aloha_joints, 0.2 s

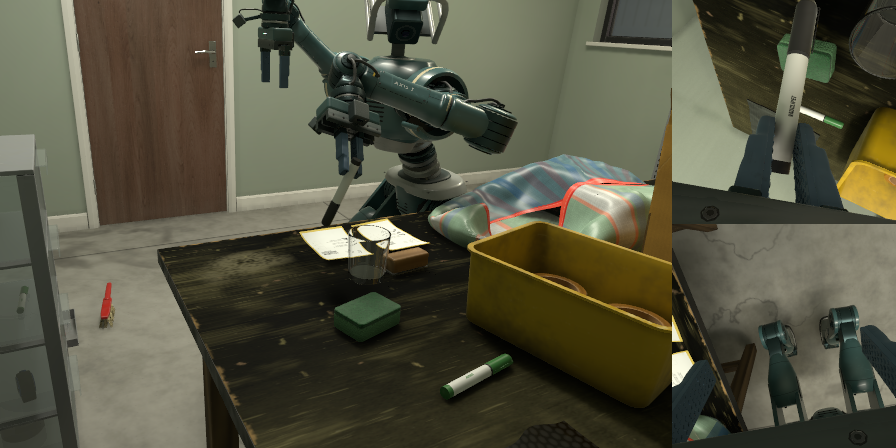R joints 130 3 -98 72 -50 98 -112, 414 41 314, 0 0 -100, 0 -100 0, 110. L joints 86 74 -68 106 47 -109 -71, 462 521 218, 27 65 -71, -95 7 -31, 16. Torso joints 257. Camera 905 1284 450, -45 -82 -36, -88 46 5
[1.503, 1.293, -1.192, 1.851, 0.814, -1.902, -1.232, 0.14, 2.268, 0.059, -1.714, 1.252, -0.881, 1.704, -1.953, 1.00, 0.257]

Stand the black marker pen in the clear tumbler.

[1.516, 1.320, -1.200, 1.880, 0.821, -1.898, -1.397, 0.00, 2.268, 0.059, -1.714, 1.252, -0.881, 1.704, -1.952, 1.00, 0.257]
